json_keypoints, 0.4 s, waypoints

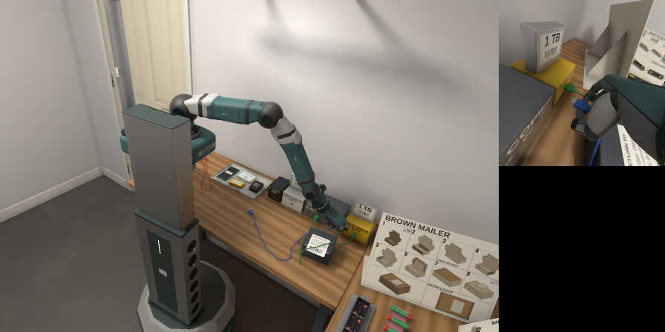R 253 -651 77, 33 -6 -94, -17 -99 0, 5, tips 18 33 106, 18 61 107, 6 45 63. Base. Camera -815 -753 1005, 75 39 -54, 49 -87 6
{"arm": {"points": [213.6, -644.1, 190.1, 254.9, -639.0, 76.8, 250.7, -663.6, 76.9], "thumb": [17.8, 33.0, 106.1], "index": [18.3, 60.6, 106.8], "middle": [6.4, 45.4, 62.7]}, "base": [0.0, 0.0, 0.000]}

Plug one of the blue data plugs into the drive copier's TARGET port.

{"arm": {"points": [212.4, -644.6, 192.8, 253.7, -641.4, 79.8, 250.1, -661.1, 79.7], "thumb": [18.7, 36.5, 104.3], "index": [18.4, 56.8, 105.1], "middle": [6.4, 45.4, 62.6]}}
